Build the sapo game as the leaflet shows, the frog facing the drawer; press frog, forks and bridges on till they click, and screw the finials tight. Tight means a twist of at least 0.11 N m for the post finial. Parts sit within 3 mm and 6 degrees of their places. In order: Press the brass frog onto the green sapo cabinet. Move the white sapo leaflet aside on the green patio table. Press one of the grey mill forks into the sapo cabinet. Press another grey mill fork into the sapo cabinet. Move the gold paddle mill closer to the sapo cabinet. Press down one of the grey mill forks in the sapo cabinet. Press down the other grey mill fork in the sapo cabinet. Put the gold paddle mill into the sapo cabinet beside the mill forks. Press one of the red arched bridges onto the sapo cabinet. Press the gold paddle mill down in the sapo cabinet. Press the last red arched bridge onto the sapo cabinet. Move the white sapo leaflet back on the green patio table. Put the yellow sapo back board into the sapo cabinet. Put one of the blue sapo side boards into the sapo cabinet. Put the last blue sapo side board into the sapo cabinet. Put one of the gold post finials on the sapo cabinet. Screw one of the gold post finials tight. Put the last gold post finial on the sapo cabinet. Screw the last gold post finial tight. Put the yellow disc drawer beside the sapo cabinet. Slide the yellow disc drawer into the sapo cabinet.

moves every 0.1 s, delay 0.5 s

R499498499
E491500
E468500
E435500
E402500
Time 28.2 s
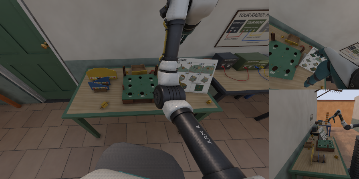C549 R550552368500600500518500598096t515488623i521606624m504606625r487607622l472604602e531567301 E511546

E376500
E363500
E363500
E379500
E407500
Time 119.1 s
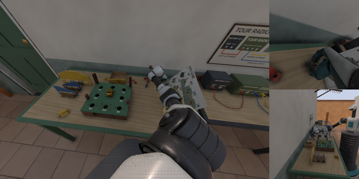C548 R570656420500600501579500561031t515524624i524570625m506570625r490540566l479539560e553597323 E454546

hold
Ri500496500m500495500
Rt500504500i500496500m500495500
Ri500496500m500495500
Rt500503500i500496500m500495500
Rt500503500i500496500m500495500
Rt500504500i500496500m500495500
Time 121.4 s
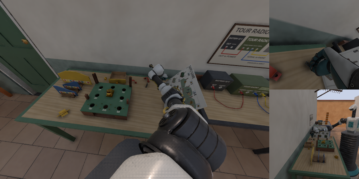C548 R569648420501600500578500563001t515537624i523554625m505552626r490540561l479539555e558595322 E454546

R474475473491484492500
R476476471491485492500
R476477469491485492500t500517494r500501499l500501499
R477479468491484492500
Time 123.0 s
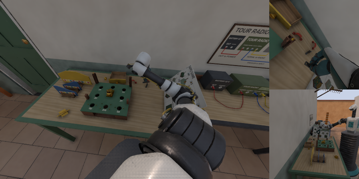C548 R522617383525594476501524597001t516537624i524554625m507552626r490542556l478541551e569589320 E454546

R470485472494484508500
R472485470494483508500
R474487469495483507500
R477489471495483507500
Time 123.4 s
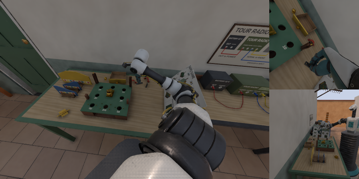C548 R509613374519594472476532592001t516537624i524554625m507552626r490542556l478541551e569587322 E454546

R477495473496482507500
R477503478498482506500
R476512482500482507500
R475517485502483507500
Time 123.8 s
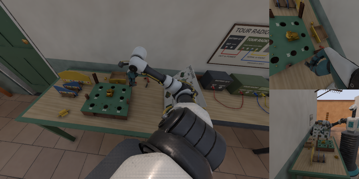C548 R498608362516594469451535580001t516537624i524554625m507552626r490542556l478541551e568586323 E454546

R476520486504483507500
R475521485504483508500
R475521483505483508500
R474520482506484508500m498489494r500501500
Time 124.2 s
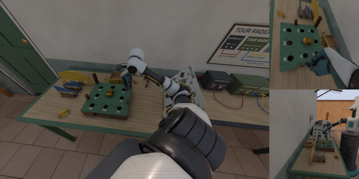C548 R489609353515594470430532564001t516537624i524554625m507552626r490542556l478541551e563592322 E454546

R473520481507484508500
R474519481507484508500
R474518481508485509500
R476516480508486508500
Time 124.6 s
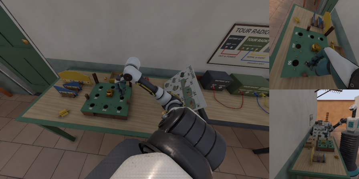C548 R479618348511597478413520546001t516537624i524554625m507552626r490542556l478541551e554607314 E454546

R478513481508488507500
R481510483507490506500
R486507488505493504500
R493503494503497502500
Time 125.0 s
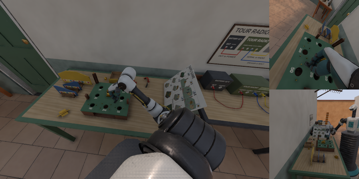C548 R468627341503599490404506526001t516537624i524554625m507552626r490543556l478541551e543620300 E454546

hold
hold
hold
hold
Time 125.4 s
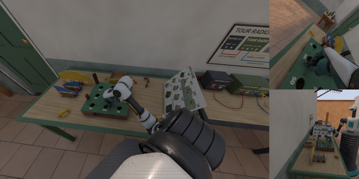C548 R460632336496600499401496512001t516537624i524554625m507552626r490543556l478541551e533627288 E454546

hold
hold
R499499499
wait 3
R500499499501497500500
R499500499503495500500
